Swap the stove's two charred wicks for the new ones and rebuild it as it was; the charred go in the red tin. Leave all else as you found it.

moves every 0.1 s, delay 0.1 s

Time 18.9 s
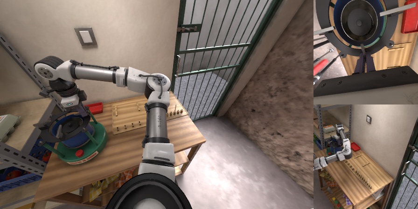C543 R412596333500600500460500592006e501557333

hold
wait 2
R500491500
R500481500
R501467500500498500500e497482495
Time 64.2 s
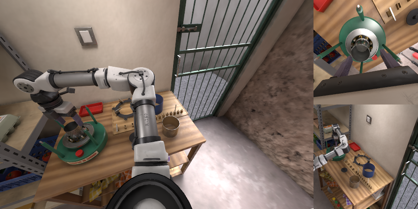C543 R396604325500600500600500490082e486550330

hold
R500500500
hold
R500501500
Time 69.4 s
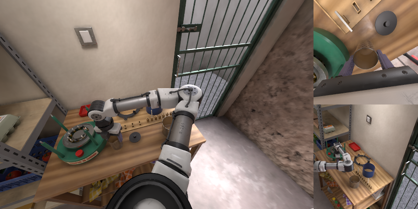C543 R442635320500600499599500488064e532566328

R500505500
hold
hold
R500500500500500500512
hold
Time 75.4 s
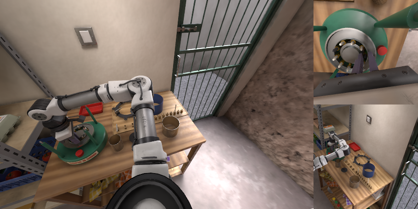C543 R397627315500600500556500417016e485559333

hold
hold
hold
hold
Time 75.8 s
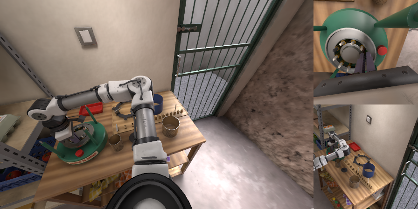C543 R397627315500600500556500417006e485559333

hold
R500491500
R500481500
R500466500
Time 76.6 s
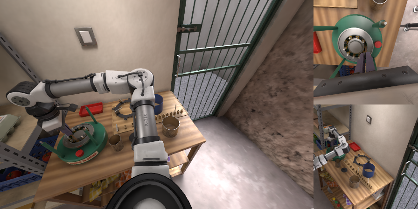C543 R397606315500600500556500417005e486551331

R496452511498503505500e505484494
R493470523497506509500e511496500
R490491533497508513500e516511506
R487509540496509516500e519520509
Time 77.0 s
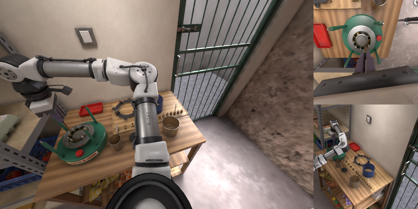C543 R395590322491600497551503414005e489545329

R487516540496510516500e519527510
R487518540496510516500e519528509
R487518539497509516500
R488517540497509516500
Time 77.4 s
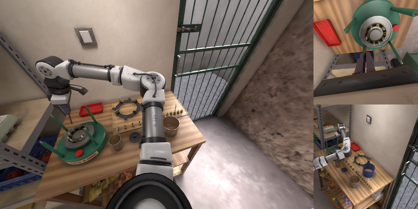C543 R389596338468594494537507407005e496555333

R488517540496509516500
R488517541496510516500
R488517540496510516500e509530503
R488516540497510516500e507529502
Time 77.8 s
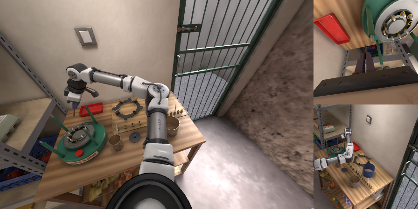C543 R384603355447584495522508403005e501569335

R488515540497510516500e506531501
R488516540497509517500e502534500
R488517540496509516500e497535499
R488519540496509516500e494534498
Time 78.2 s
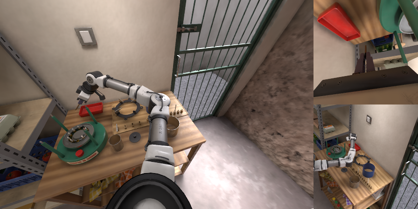C543 R379610372428569499507506400005e503582336

R489525538497509515500
R492532531498508512500
R494537521498505508500
R497533509499503505500
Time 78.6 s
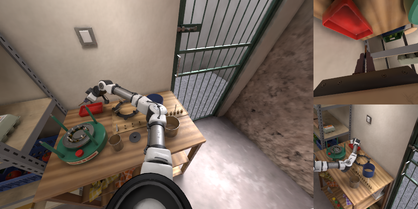C543 R375621386417555505495501400005e500596334

R499523503
R500511501
R500504500
hold
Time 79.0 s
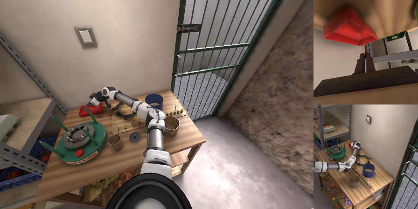C543 R375629388415552507493501400005e498604332

hold
R502505502
R503511505
R502518505e497506498
R501520503
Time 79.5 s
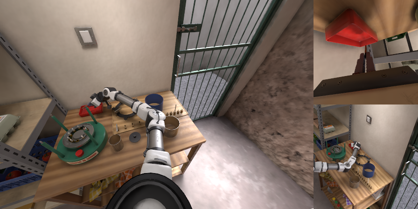C543 R375631389415552506493501400005e498605332

R501517501
R501511500
R500505500
hold
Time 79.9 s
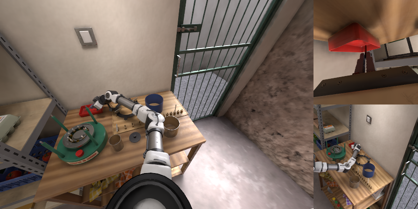C543 R376638390415552506493501400005e497608331

hold
hold
R500500500500500500518
hold
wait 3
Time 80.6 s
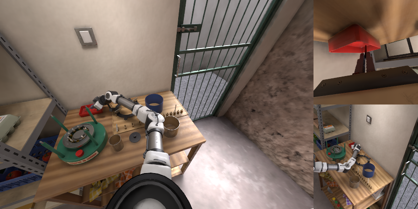C543 R376639390415552507493501400008e497609331

hold
hold
hold
hold
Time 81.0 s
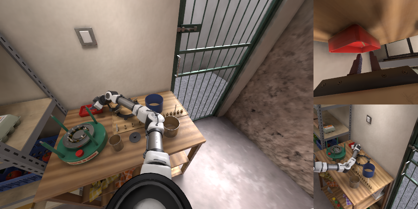C543 R376639390415552507493501400023e497609331

hold
hold
hold
R509499498500499497500
R521497496500498494500
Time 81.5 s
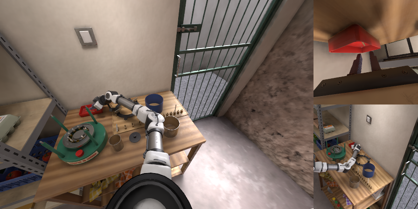C543 R376639390415552507493501400023e497609331

R536493494501497491500
R546492491501497489500e537481503
R554490489501496487500e541476502
R557490488501495485500e540475499
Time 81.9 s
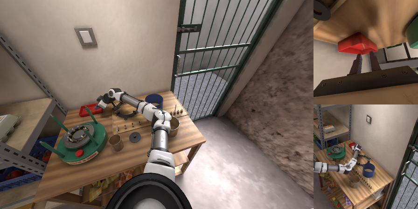C543 R389636387421562504496502400023e508604332

R558489488501495485500e538475497
R559490488500496485500e536475495
R559490488500496485500e533474494
R559489488501495484500e533474491
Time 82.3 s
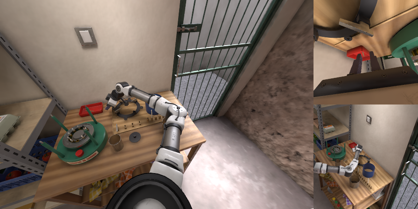C543 R412632382436576501503504400023e525594331

R559489488501495484500e529474491
R559489489500495485500e528476489
R559488489500495485500e528474487
R559488488501495485500e526474486
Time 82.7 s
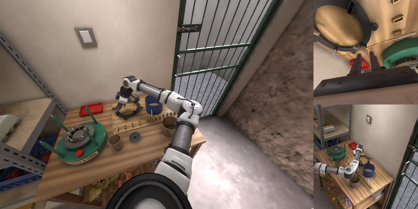C543 R437628378453588499510505401023e538583326

R560488488501496485500e526475484
R560488488501496485500e524475483
R559486489501495485500e523476482
R559488488500495484500e521476481
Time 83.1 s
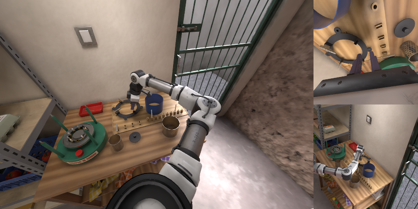C543 R461623373473596499517504402023e549573319

R557487489500496485500e520477480
R552489490501496487500e517479481
R540491493501497490500
R527494495500498493500
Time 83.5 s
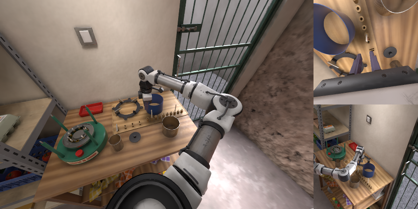C543 R484618369493600500524501403023e558564311

R514497498500499496500
hold
hold
hold
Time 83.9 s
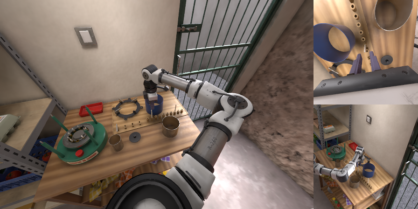C543 R492616367499600500526500403023e561561308

R498506500
R497513501
R497519502
R498521502
R499519500
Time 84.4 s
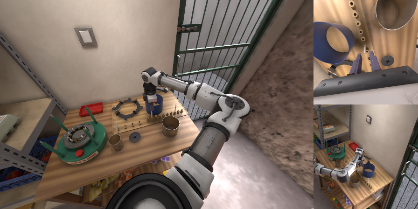C543 R491621368499600500526500403023e560564309

R499515499
R500508500
hold
hold
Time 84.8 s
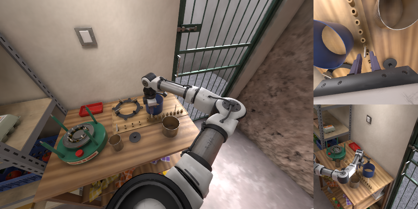C543 R490627368499600500526500403023e560567310

R500500500
R500500500500500500477
hold
hold
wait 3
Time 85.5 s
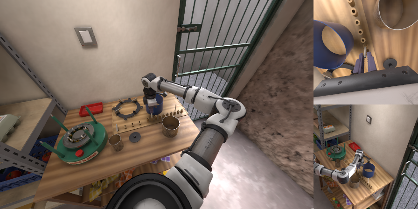C543 R491627368499600500526500403006e560567310

hold
hold
R500491500e498491500
R500481500
R500466500
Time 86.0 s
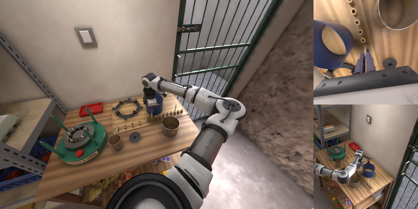C543 R491626368499600500526500403006e560566310

R498458499
R488457494499499500500
R475463487499497500500e487478505
R463475480500496500500e483481509
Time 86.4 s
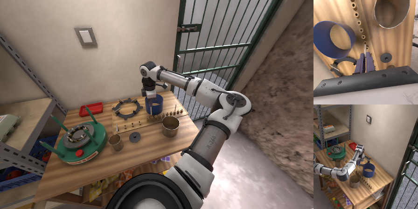C543 R489611367499600500526500403006e559559310

R455487475500496500500e481487512
R452493473500495500500e478491515
R452493473500495500500e474491516
R452493473500495500500e473492516
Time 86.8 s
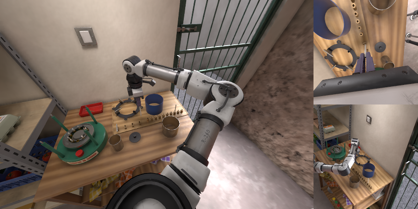C543 R472603357500600500532500405006e551553314

R452493473500495501500e470492516
R452492474500495501500e468491515
R452492473500495500500e465491515
R451493473500496500500e462491514
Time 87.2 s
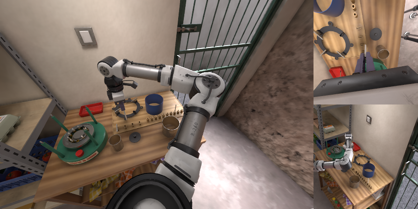C543 R452600346500600500539500408006e538549321

R451493473500496500500e460491513
R452493473499495501500e459492511
R452492473500495501500
R452493474500495501500
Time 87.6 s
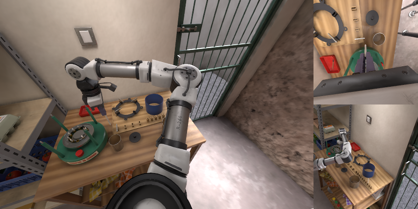C543 R432597334500600500545500411006e522545326

R452493474500495500500
R452493473500495500500e452493502
R453494473500495500500e453493499
R457502476500496501500e457497498
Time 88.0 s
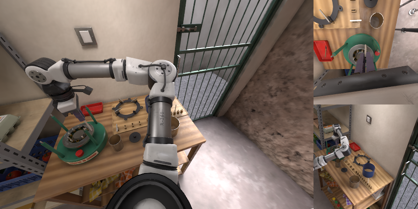C543 R412594323500600500551499414006e502543328

R464512481500497501500e465505500
R479518489500498501500
R492518495
R499511499
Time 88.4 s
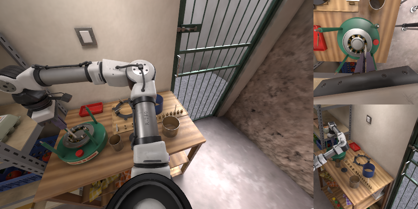C543 R398598315500600500555500417006e487544328

hold
hold
hold
R500501500
R500504500
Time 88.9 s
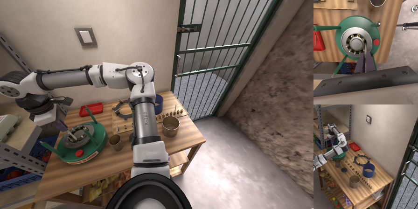C543 R397600315499600499555500417006e487545328

R499506500
R499506500
R499506499
R500506499
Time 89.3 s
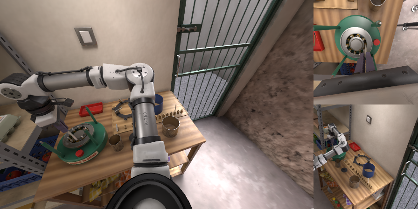C543 R397602315499600499555500417006e487546329

R500506500
R500506501
R500505500
R500503500
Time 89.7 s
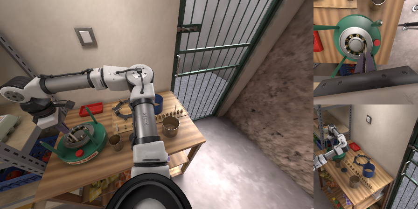C543 R397605314499600499555500417006e486547329

hold
hold
R500501500
R500509500
R500518500e499506502
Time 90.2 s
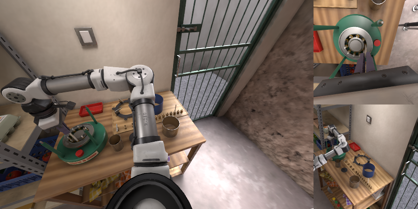C543 R397606314499600499555500417006e486548329

R500528500e499509503
R501533501
R501534501
R501531501
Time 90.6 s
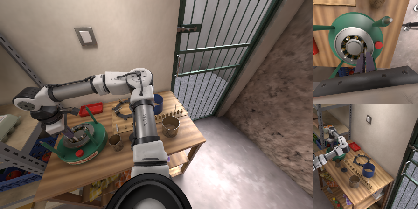C543 R397616315500600500555500417006e486552331

R500524500
R501516499500499499500
R501508500
hold
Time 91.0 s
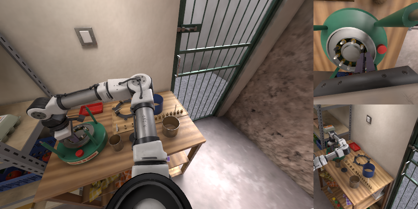C543 R397626315499600500556500417006e486557332

hold
R500500500500500500500
hold
hold
hold
R500500500500500500510
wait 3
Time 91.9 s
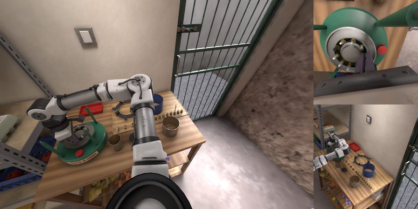C543 R397626315499600500556500417006e485557332

hold
hold
hold
hold
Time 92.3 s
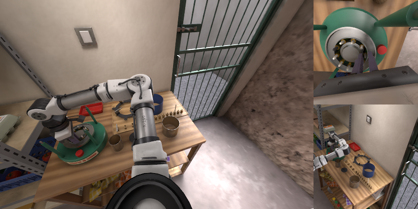C543 R397626315499600500556500417016e485557332

hold
hold
R500499500
R501492500
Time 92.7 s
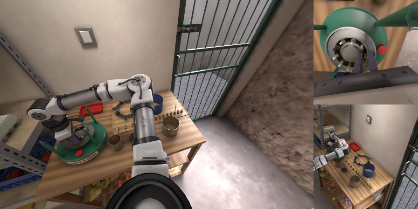C543 R397626315499600500556500417016e485557332

R501483501
R501470502
R500462506500498499500
R499474519500491499500e500490497
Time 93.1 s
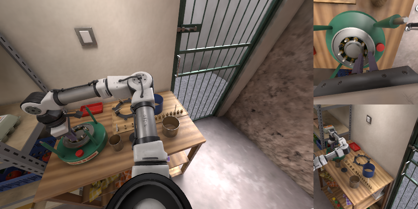C543 R397617315499600500556500417016e486555332

R497494533500485499500
R497511539500483500500
R498518537500484500500
R499516528500488500500
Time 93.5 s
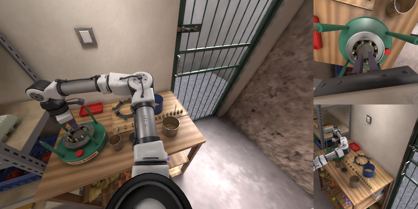C543 R396616328500600499572500430016e486555332

R499511518500492500500
R499505509501496500500
hold
hold
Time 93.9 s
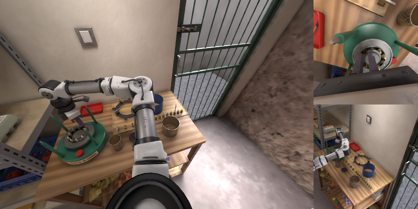C543 R395620335500600499578500438016e486560333

hold
R499507500
R497514500e497503500
R498518500
